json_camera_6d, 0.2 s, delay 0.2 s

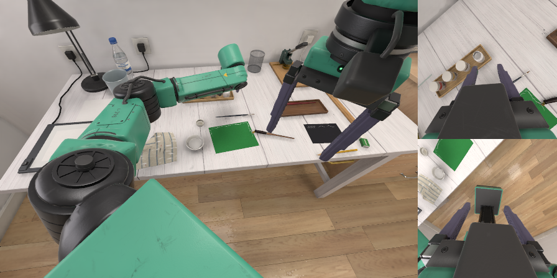R 146 -2 270, 0 60 80, 78 50 -38, 80. L 100 -226 723, 15 6 99, 90 41 -16, 46. Camera 554, 0 -60 -80
{"right": {"position": [0.146, -0.002, 0.270], "rotation": [0.628, -0.623, 0.466, 0.778, 0.503, -0.376], "gripper": 0.080}, "left": {"position": [0.100, -0.226, 0.723], "rotation": [0.417, -0.909, -0.008, 0.897, 0.413, -0.159], "gripper": 0.046}}

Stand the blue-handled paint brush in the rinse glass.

{"right": {"position": [0.146, -0.002, 0.270], "rotation": [0.628, -0.624, 0.465, 0.778, 0.503, -0.376], "gripper": 0.080}, "left": {"position": [0.105, -0.198, 0.705], "rotation": [0.758, -0.652, 0.022, 0.610, 0.696, -0.378], "gripper": 0.046}}
